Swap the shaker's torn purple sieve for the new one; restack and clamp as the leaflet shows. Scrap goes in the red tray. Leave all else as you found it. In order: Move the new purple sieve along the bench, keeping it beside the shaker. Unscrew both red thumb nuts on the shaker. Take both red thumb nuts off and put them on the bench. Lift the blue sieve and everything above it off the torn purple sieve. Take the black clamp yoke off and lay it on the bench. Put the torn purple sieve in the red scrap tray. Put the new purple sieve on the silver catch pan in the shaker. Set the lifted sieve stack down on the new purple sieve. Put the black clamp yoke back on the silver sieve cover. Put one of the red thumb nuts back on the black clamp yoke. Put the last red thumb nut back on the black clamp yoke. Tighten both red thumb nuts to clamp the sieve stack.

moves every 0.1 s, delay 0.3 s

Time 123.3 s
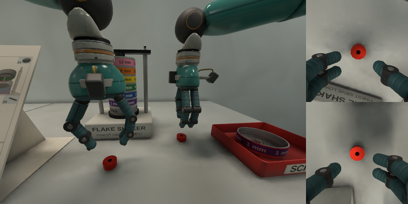C514 R523530320500600500505500400044t500469645i512530646m488530647e594454306 L476530294500600500406500466044t500531646i512470647m488470647e409445271 E484514

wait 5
R500511500 L499511498
R500521501 L498521497
R499524501 L498525497
R500521501 L498521499e502509503
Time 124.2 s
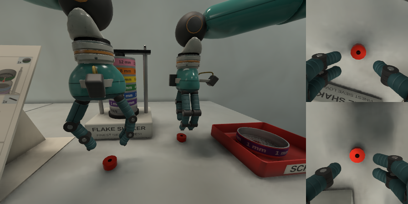C514 R523532320500600500505500400044t500469645i512530646m488530647e594455307 L476532293500600500406500466044t500531646i512470647m488470647e409446272 E484514

R500519500 L499519500
R500515500 L500515500
R500509500 L500509500
L500503500
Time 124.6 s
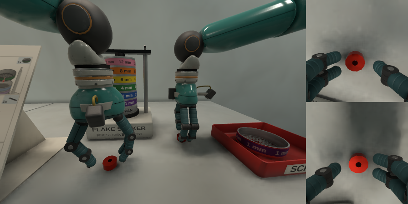C514 R523540320500600500505500400044t500469645i512530646m488530647e593459307 L475540292500600500406500466044t500531646i512470647m488470647e410450273 E484514

hold
hold
Rt500505500i500495500m500495500 Lt500495500i500505500m500505500
hold
Rm500495500 Lt500495500i500505500m500505500
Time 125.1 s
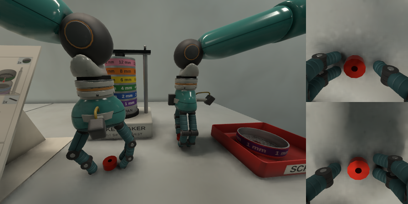C514 R523544320500600500505500400044t500469645i512530646m488529647e593462308 L475543292500600500406500466044t500531645i512470647m488470647e410452274 E484514

Rt500505500i500495500m500495500 Lt500495500i500505500m500505500
Ri500495500m500495500 Lt500495500i500505500m500505500
Rt500504500m500495500 Lt500495500i500505500m500505500
Rt500504500i500495500m500495500 Lt500495500i500505500m500505500
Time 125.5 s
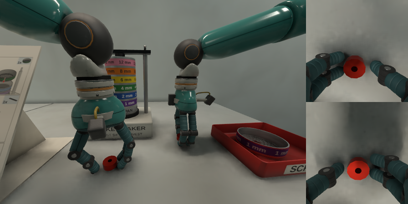C514 R523544320500600500505500400034t500474645i512525646m488525647e593462308 L475543292500600500406500466034t500526645i512475647m488475647e410452274 E484514

Rt500504500i500496500m500495500 Lt500495500i500505500m500505500
Rt500502500i500496500m500498500 Lt500499500i500505500m500501500
Rt500501500i500499500 Lt500496499i500503499m500503499
Rt500508497i500495498m500494498 Lt500489496i500508497m500509497
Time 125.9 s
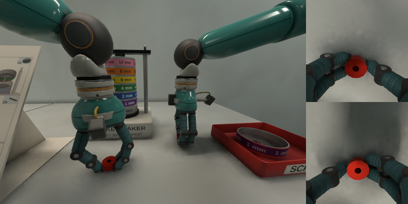C514 R523544320500600500505500400024t500478645i512520646m488520647e593462308 L475543292500600500406500466024t500521646i512481647m488480647e410452274 E484514

Rt500515494i500490496m500489496 Lt500482493i500512495m500514495
Rt500519492i500487495m500485494 Lt500481492i500513495m500514495
Rt500517493 Li500514495m500515495
R500495500i500487496 L500494500
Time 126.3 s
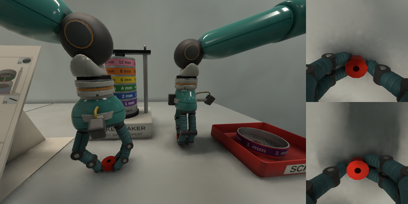C514 R523543320500600500505500400022t500480645i512519646m488519647e593462308 L475543292500600500406500466021t500520645i512482647m488481647e410452274 E484514

R500487500m500486495 L500483500
R500478500 L500472501500497500500
R500473500500499500500e502484497 L500465501500492500500
R499469500500497500500e501482497 L500459502500482499500
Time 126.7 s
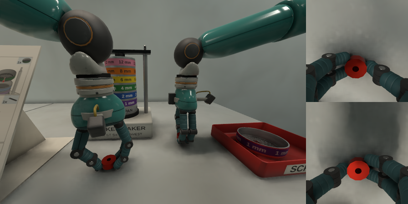C514 R523541320500600500505500400020t500481645i512518646m488518646e593460308 L475540292500600500406500466020t500519645i512483647m488482647e410451273 E484514

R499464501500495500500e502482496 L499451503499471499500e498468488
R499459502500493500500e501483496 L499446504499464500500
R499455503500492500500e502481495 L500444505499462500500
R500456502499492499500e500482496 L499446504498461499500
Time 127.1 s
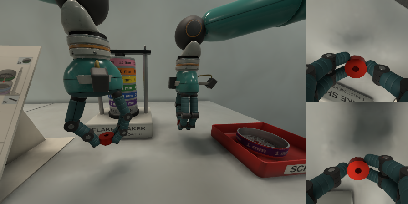C514 R523530320500600500508500400020t500481645i512518646m488518646e594455307 L475526293500600500415501448020t500519645i512483647m488482647e408443270 E484514

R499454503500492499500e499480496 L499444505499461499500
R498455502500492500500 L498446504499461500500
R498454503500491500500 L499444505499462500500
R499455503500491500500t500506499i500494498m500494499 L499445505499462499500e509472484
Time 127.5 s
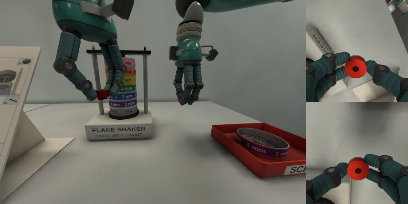C514 R523509321500600500521500402012t500485643i512515645m488514645e595445304 L475499295500600500463500407020t500519645i512483647m488482647e409426262 E484514

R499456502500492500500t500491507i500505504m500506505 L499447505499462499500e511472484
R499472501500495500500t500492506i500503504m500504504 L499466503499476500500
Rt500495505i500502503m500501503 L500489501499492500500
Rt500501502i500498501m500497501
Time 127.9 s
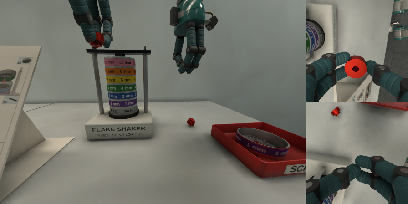C514 R522491322500600500532500405000t500496639i512506642m488505643e594440303 L474478297500600500513500401020t500519645i512483647m488482647e411417257 E484514

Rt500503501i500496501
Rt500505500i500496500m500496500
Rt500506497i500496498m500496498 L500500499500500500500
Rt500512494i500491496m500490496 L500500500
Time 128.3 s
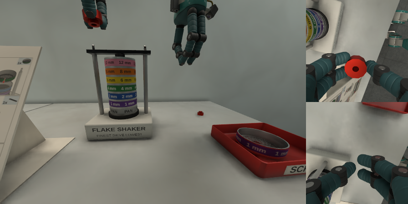C514 R522487323500600500534500406000t500491646i512508647m488507647e593438302 L474473298500600500527500404020t500519645i512483647m488482647e413413255 E484514

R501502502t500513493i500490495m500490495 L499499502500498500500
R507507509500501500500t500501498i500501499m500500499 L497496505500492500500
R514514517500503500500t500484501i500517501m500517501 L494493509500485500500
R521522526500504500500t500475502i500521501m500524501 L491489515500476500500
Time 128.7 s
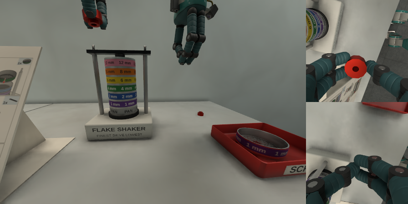C514 R522487323500600500534500406000t500496644i512504645m488503645e593438302 L474473298500600500528500404020t500519645i512483647m488482647e413413255 E484514

R526528534500505500500t500476502i500523501m500524501 L488485521499468500500
R528530537500506500500i500515501 L486484524499463500500e510493499
R529530537500506500500 L485485526499461500500e512492499
R529530536501506500500 L484490528500460500500e513496503
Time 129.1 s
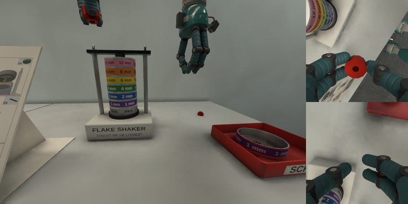C514 R530496333500600500529500404030t500475645i512522646m488523646e597443302 L470468304500600500559500419020t500519645i512483647m488482647e414412255 E484514

R529529536501505500500 L483496531500460500500e513501507
R529530537501505500500 L483501532499460500500e514505511
R528529537501506500500 L483501533500460500500e515506513
R528530536500506500500 L483502533500460500500e517509515
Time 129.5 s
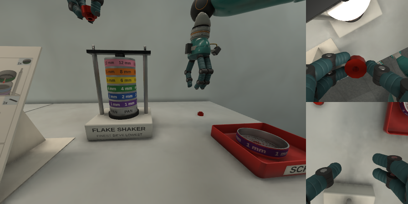C514 R543509349500600499521499402043t500469645i512530647m488530646e600449302 L464464317500600500594500466020t500519645i512483647m488482647e420410256 E484514

R528530536500506500500 L483502532500461500500e518511516
R527529536501505500500 L485502529500465500500e518513516
R524525532501504500500 L487502524500470500500e517513515
R519521523501504499500 L490502518500478500500e514513512
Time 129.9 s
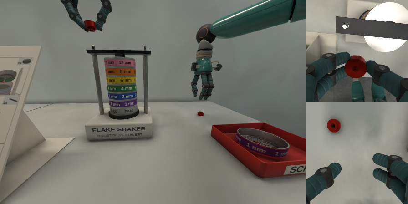C514 R556522365500600499512499401043t500469645i512530647m488530646e598456305 L457464331500600500597500525020t500519645i512483647m488482647e427414263 E484514

R511512515 L494500512500486500500e511509508
R505506507501501500500 L497500505500493500500
hold
R500500500
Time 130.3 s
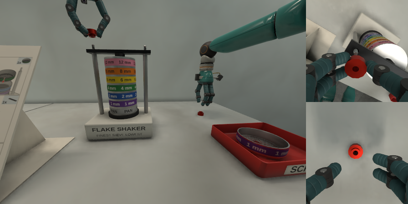C514 R564530375500600499507499400043t500469645i512530647m488530646e593462308 L452464339500600500582500557020t500519645i512483647m488482647e433419268 E484514

hold
R500502500 L500502500
R499511499 L499508500
R499519498 L499514500
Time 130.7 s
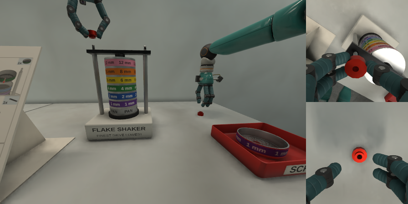C514 R564531376500600500507500400043t500469645i512530647m488530646e593462308 L452464339500600500581500558020t500519645i512483647m488482647e434420268 E484514

R499521498 L499515500
R499519499 L500511501
R500517499 L500509500
R500513500 L500509500
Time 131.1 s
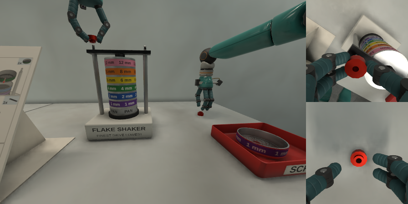C514 R564536375500600500507500400043t500469645i512530647m488530646e593464308 L452469339500600500581500558020t500519645i512483647m488482647e432420268 E484514

R500507500 L500505500
hold
hold
R499500501t500505500i500495500m500496500 L499501500500511500500
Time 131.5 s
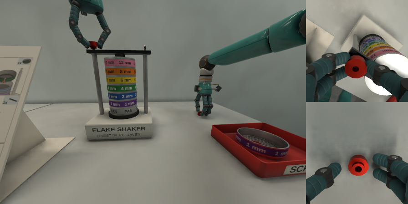C514 R564543375500600500507500400043t500469645i512530647m488530646e592468308 L452472339500600500581500558020t500519645i512483646m488482647e430421268 E484514

R499501501e497498502 L500501500501524500500
Ri500495500m500496500 L500501500501537500500
Rt500505500i500495500m500496500 L499501500501547500500e496503501
Ri500495500m500496500 L499501500501552501500
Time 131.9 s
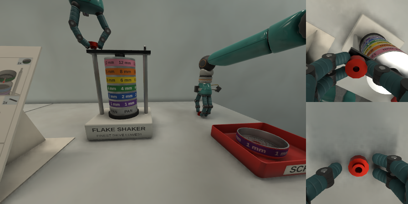C514 R564543375500600500507500400039t500472645i512528647m488528646e592468308 L452472339500600500587500549020t500519645i512483646m488482647e430421268 E484514

Rt500504500i500495500m500496500 L499500499501553501500
Rt500504500i500495500m500496500 L499500499501552500500
Rt500504500i500495500m500496500 L498501499501552500500e495503502
Rt500504500i500495500m500496500 L498501499501552501500
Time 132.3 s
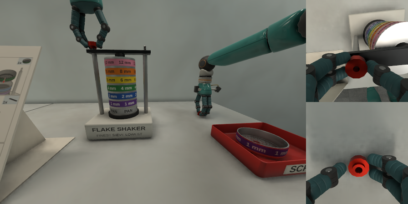C514 R564543375500600500507500400028t500477645i512522647m488524646e592467309 L452472339499600500598501481020t500520645i512483646m488482646e428422269 E484514

R500499500t500499500i500500499m500496500 L498501499501553501500
R500490500t500504499i500496499m500498500 L498501499501553501500
R499479500t500511496i500492497m500494498 L497500499501553501500e496504501
R499471499500501500500t500517494i500488496m500491497 L497500500501552501500t500483493i500513495m500513495
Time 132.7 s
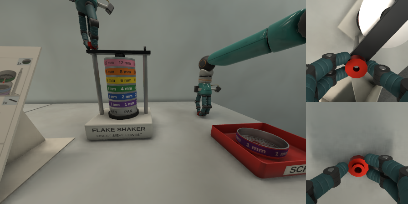C514 R564543375500600500507500400023t500479646i512518647m488520647e592467308 L452473339500600501557500418020t500520645i512483646m488483646e426424269 E484514

R497468496498502500500t500513495i500491497m500492497 L497501500500553501500
R491467491495505502500i500490497 L497501500501552501500e499503503
R485468484491508504500i500489497m500491497 L497501500501552501500
R479468478487512506500 L497500500501552501500
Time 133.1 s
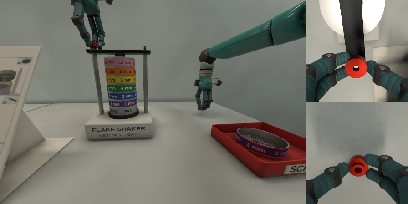C514 R563532375500600499505499400020t500481645i512518647m488519646e593462308 L452472339500600500471500404020t500520645i512483646m488482646e424428271 E484514

R474470473484515507500t500512495i500489496e494490502 L497501501501552501500
R471470470482516508500t500514495i500488496m500489497e495490501 L497501501501553501500
R471470469482517508500t500516494i500486495m500488496e498491500 L497500501501553501500
R471471470482517508500t500517493 L498501501501553501500
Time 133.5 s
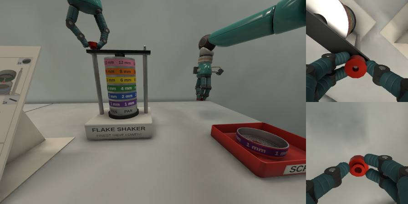C514 R556520367492599486492485401020t500481645i512518647m488519646e592459308 L452472339500600500418500443020t500519645i512482647m488482646e423429271 E484514

R472471470482516508500 L498501501501553501500
R472471470483516508500t500509497i500491497m500492498 L498500501501552501500e501503501
R472471469483516508500m500495499 L499500501501552501500
R477475474485514507500t500493506i500503504m500503504 L499500501501544501500
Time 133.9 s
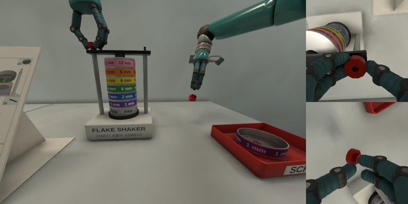C514 R542506352472589464470456416000t500496639i512506643m488509643e593455307 L452473339500600500404500528020t500519645i512482646m488481647e423432272 E484514

R487486487491507504500t500494506i500503504m500503504 L499500501501524501500
Rt500496505i500501503m500501503
R499501500t500501502i500497501m500497501
Rt500504500m500495500
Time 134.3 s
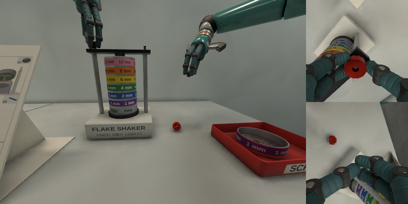C514 R532495342457578454460438432000t500494643i512506645m488508645e596454305 L452472340500600500435500576020t500519645i512482646m488481647e423432273 E484514

Rt500502499i500499499m500499499
Rt500508496i500494497m500494497 L500500500500500500500
Rt500514493i500489495m500490495
Rt500516492i500487494m500488495
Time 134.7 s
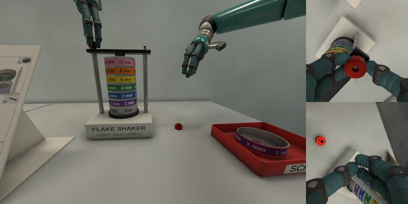C514 R532495341457577453461437433000t500494646i512505647m488506646e596454305 L452472340500600500437500578020t500519645i512482646m488481647e423433273 E484514

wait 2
R499501500 L500500500500502500500
R498506499503497498500t500508495i500494497m500495497 L500500500500511500500
R498513499507493497500t500491499i500509500m500509500 L500500500501521500500
R497518498510490496500t500475502i500522502m500522502 L500500500501527501500
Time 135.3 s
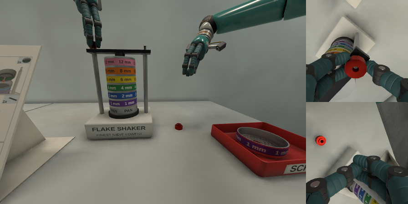C514 R532495341457577453461437433000t500498644i512503645m488503645e596454305 L452472339500600500437500578020t500519645i512482646m488482646e423433273 E484514

R496521498511489495500t500473502i500522501m500523502 L500500500501529501500
R496523498512489494500t500479502i500521501m500520502 L500500500501530500500
R496524498512489494500i500512500 L500500500501528500500
R496524497512489495500i500506500m500505500 L500500500501517500500
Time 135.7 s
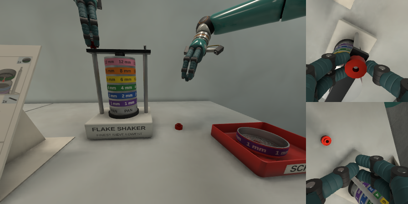C514 R531501341465584458466447422015t500483645i512515646m488516646e595455306 L452472340499600500465500594020t500519645i512482646m488482646e423434273 E484514

R496524497513488495500t500499500e500499500
R496523498513488494500 L500500500500501500500
R496522498512488494500
R496524497512489495500
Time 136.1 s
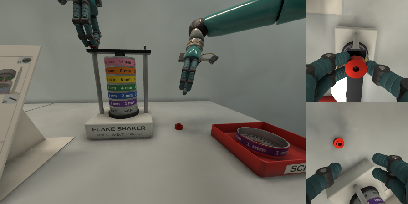C514 R530510340477592467475462411044t500469646i512530647m488530647e595456306 L452472340500600500496500600020t500519645i512483646m488482646e423435274 E484514

R496524497512489495500
R497523498512489495500
R497522498511489495500
R497518498509492496500
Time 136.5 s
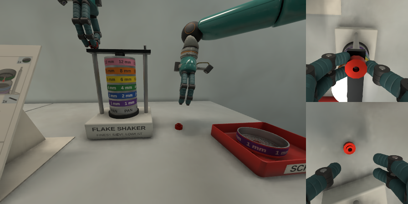C514 R528522339491598484491483402044t500469646i512530647m488530647e594457307 L452472340500600500497500600020t500519645i512483646m488482646e423435274 E484514

R498512498506494497500
R499506499
R500502500501499500500
hold
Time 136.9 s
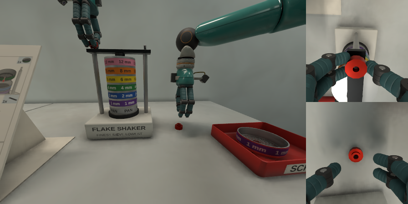C514 R527530339499600498504498400044t500469646i512530647m488530647e593459308 L452472340500600500497500600020t500519645i512483646m488482646e423435274 E484514

hold
R499510501t500503500i500497500m500497500e498501501
R498519502t500505499i500496499m500496499
R498521502t500503500i500497500m500497500
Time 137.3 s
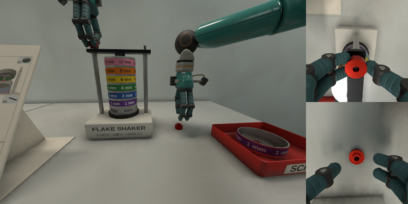C514 R527532339500600500507500400044t500469646i512530647m488530647e593459308 L452472340500600500497500600020t500519645i512483646m488482646e423435274 E484514

R499518501t500506499i500495499m500495499
R499515500t500499500i500500501m500499500
R500513500
R500508500i500501500m500502500
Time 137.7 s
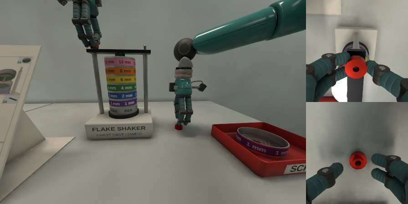C514 R527538340500600500507500400038t500472645i512527646m488527646e592461308 L452472340500600500497500600020t500519645i512483646m488482646e423435274 E484514

hold
hold
hold
Rt500503500i500496500m500496500
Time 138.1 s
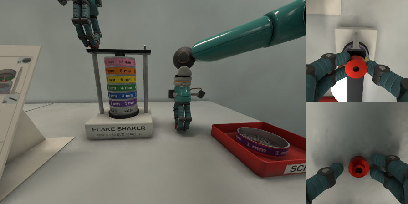C514 R526543340500600500507500400037t500472645i512527647m488527646e591464309 L452472340500600500497500600020t500519645i512483646m488482646e423435274 E484514

Rt500504500
Ri500496500m500496500
Rt500504500i500496500m500496500
Rt500504500i500496500m500496500
Rt500504500i500496500m500496500
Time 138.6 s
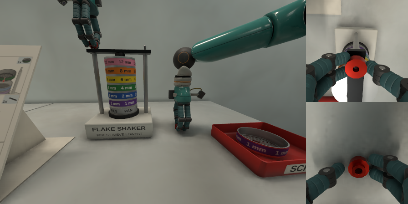C514 R526543340500600500507500400032t500475645i512523646m488524646e591464309 L452472340500600500497500600020t500519645i512483646m488482646e423435274 E484514

Rt500504500i500496500m500496500
Rt500499500i500496500m500499500
Rt500500501i500500501
Rt500505499i500497499m500497499
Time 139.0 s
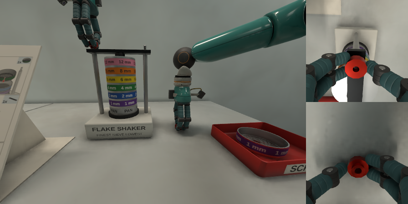C514 R526543340500600500507500400023t500479645i512519647m488520647e591464309 L452472340500600500497500600020t500519645i512483646m488482646e423435274 E484514

Rt500510497i500495498m500493498
Rt500512495i500492496m500491497
Ri500492497
R500496500t500511496i500491497m500490497
R500492500
